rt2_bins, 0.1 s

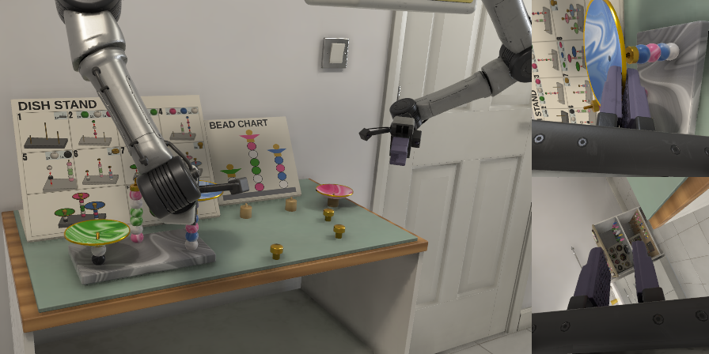R 127 -188 970, -64 63 -44, 31 -31 -90, 26. L -18 423 970, 78 -45 -43, -38 21 -90, 4. Base. Camera -898 745 1304, 84 -46 -29, -46 -88 5

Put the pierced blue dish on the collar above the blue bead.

0 128 128 128 128 128 128 186 128 128 125 127 128 128 255 128 128 128
